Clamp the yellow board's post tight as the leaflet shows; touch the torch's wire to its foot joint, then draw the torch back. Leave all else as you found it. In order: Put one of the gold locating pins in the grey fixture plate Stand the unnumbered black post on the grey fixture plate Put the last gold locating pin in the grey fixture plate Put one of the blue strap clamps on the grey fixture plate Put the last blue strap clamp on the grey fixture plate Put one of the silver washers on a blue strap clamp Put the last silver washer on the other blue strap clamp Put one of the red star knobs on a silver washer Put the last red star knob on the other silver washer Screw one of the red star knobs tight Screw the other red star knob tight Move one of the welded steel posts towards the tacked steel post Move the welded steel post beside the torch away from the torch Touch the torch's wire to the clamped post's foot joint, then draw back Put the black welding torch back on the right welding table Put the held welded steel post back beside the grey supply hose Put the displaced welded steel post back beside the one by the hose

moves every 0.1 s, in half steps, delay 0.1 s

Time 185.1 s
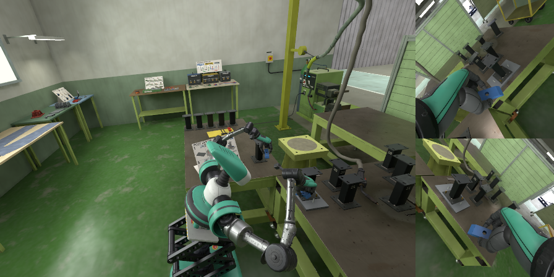C527 R605684442509599505587490548011t514529624i515566625m506545563r490543556l478542551e553693368 L588684547511599498402511518011t516472624i516435625m506455563r490457555l478458551e506686600

B529500500
B527500501
B525500501
B522500500
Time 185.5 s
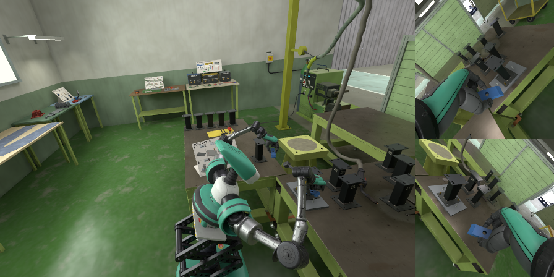C527 R618684444509599505587490548011t514529624i515566625m506545563r490543556l478542551e567693370 L600684549511599498402511518011t516472624i516435625m506455563r490457555l478458551e520686603

B520500500
B517500500
B515500500
B511499500
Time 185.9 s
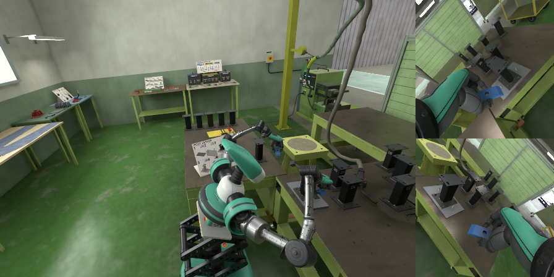C527 R625684445509599505587490548011t514529624i515566625m506545563r490543556l478542551e574693371 L607684550511599498402511518011t516472624i516435625m506455563r490457555l478458551e527686604

B509500500
B506500500
hold
hold
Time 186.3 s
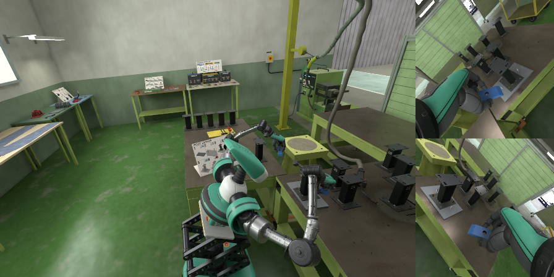C527 R627684445509599505587490548011t514529624i515566625m506545563r490543556l478542551e577693371 L610684551511599498402511518011t516472624i516435625m506455563r490457555l478458551e530686604

hold
hold
hold
R501502504 L503502501
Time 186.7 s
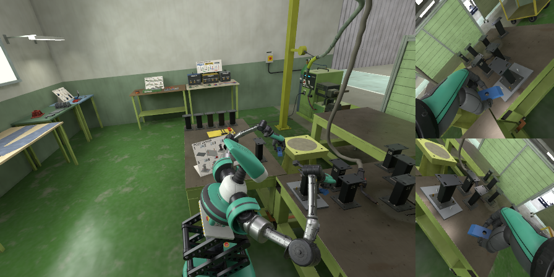C527 R627683445509599505587490548011t514529624i515566625m506545563r490543556l478542551e577693371 L610684551511599498402511518011t516472624i516435625m506455563r490457555l478458551e530686604

R509518520505504503500 L517524507492496503500
R520542540513508506500 L533552512484492503500
R532566559518514511500 L555580520477488506500
R540580571521516512500 L566594520473486507500
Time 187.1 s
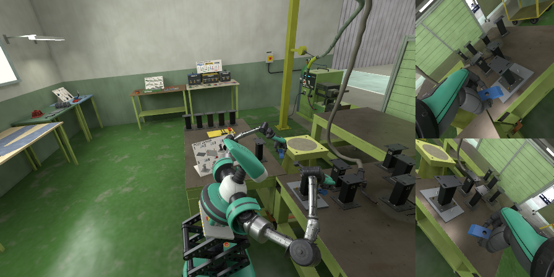C527 R630689451506599510589490545011t514529624i515566625m506545563r490543556l478542551e578695372 L614691552509599491402510514011t516472624i516435625m506455563r490457555l478458551e529689605

R542586581523516511500 L570600519471484508500
R543586585522516510500 L567600518470484506500
R543584585523518511500e534526533 L568600520470484506500e504526501
R544584582523518511500 L568600522470486506500e513522500
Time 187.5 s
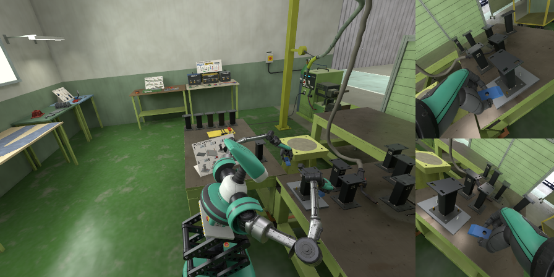C527 R638707467500597524594492533011t514529624i515566625m506545563r490543556l478542551e584701377 L628711555506596473400507502011t516472624i516435625m506455563r490457555l478458551e530696606

R542584577523518511500 L571602518470484506500e522526497
R542588575523518511500 L571604510472484505500e534530493
R542584575525518511500 L571602493478488503500e544524487
R542584577522518510500 L567596480484492501500e553522480
